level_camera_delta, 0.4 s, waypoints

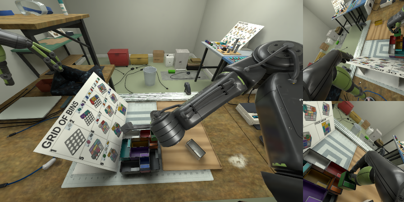R 16 404 240, -1 100 4, -4 -5 100, 0, tips 15 40 125, 16 52 126, 6 45 64, -10 42 57, -22 41 52. L -350 154 278, 0 100 0, -69 0 -72, 96, tips 15 12 123, 21 -106 124, 4 -106 125, -13 -107 122, -28 -104 102. Base. Camera 541, 0 69 72, 100 0 0

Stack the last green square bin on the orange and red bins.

R494512486500512499500t501509497i501491497m500500500r500500500l501499501 L502500500501500499500 B500500500
